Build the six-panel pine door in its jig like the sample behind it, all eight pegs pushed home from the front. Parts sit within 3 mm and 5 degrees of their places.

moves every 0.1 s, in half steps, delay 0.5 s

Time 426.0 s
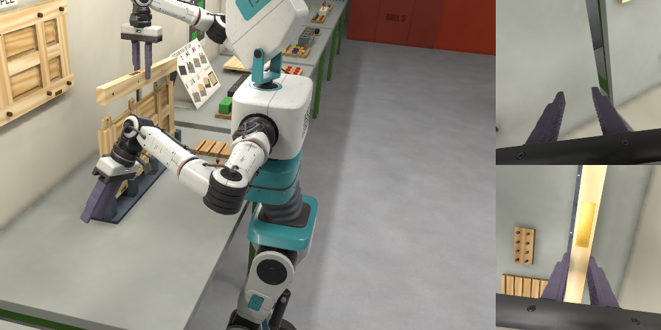C526 R419636683500600499403500523028e484595713 L413681532456588482469466411047e499635496

R500506500504500497500
R500512500508500498500
R501516498
R501514498
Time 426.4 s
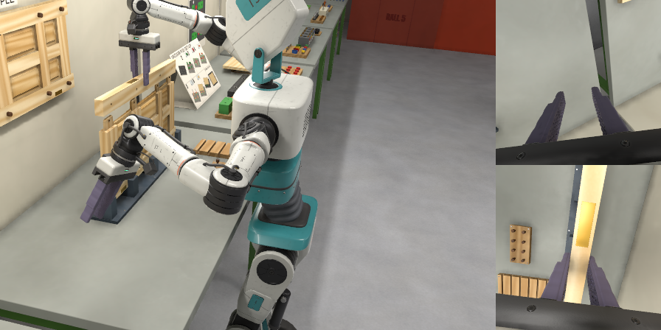C526 R418640683500600500403500524028e482597714 L413681532455588482469466411047e499635496

R502512501
R500512500
hold
hold
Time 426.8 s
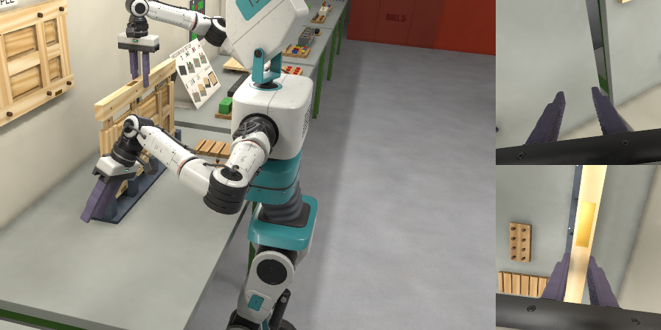C526 R418642683501600504403500524028e482597712 L413681532456588482469466411047e499635496

hold
hold
hold
R500514500
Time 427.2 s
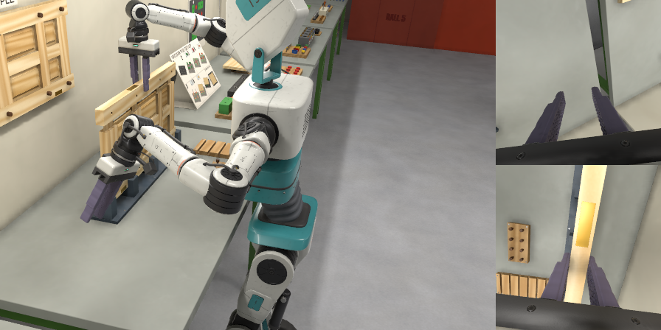C526 R418645683501600503403500524028e481598714 L413681532456588482469466411047e499635496

R500530500
R500532500
R502524501
R503512499
hold
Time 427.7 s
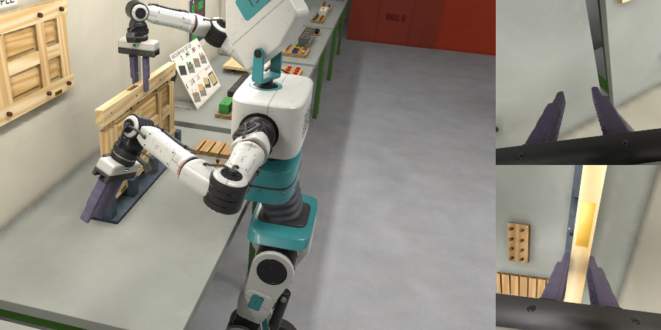C526 R418645683501600504403500524028e481598714 L413681532456588482469466411047e499635496

R500504500
hold
R500506500501500498520
hold
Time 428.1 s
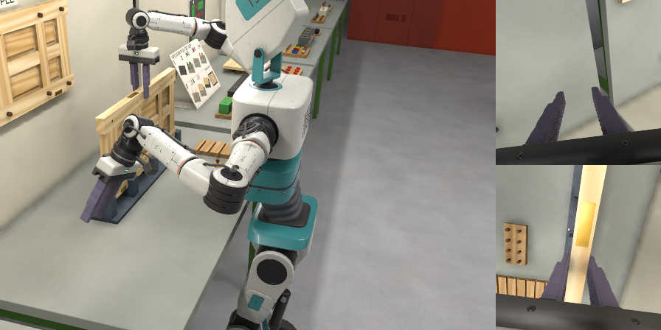C526 R418651683500600504403500524028e481600717 L413681532455588482469466411047e499635496

hold
hold
hold
R500480500
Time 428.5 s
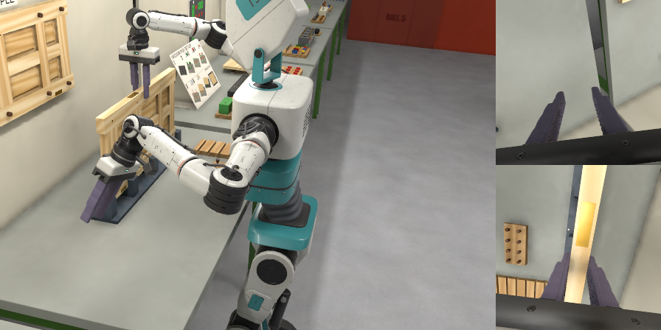C526 R418651683501600504403500524028e481601717 L413681532455588482469466411047e499635496

R499452497
R513440493e512470482
R532448490
R550468488
